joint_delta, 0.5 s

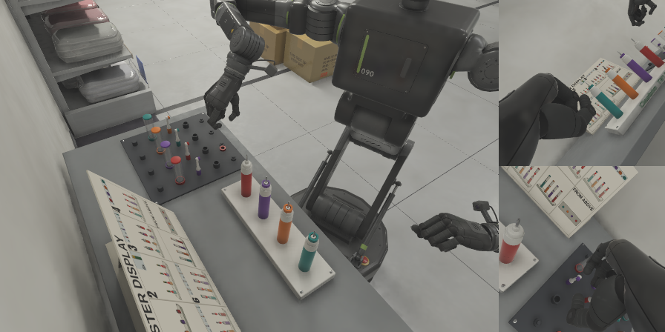R joints 86 83 -86 137 54 -72 67, 383 -307 182, 0 0 -100, 99 -12 0, 18, tips 17 24 106, 17 70 108, 6 43 74, -10 40 66, -22 39 60. L joints 14 83 -51 111 29 39 19, 387 249 118, 55 -57 -61, -24 58 -77, 0, tips 35 -65 102, 21 -42 64, 6 -40 64, -10 -38 59, -22 -37 55. Torso joints 276. Base. Camera 916 159 741, -57 -40 -72, -59 80 2

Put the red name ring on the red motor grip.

R367618402519287599654501t500500500i500500499m500500500r500500500l500500500 L500500500500500499500500t500500499m500500500r500500500l500500500 B500500500
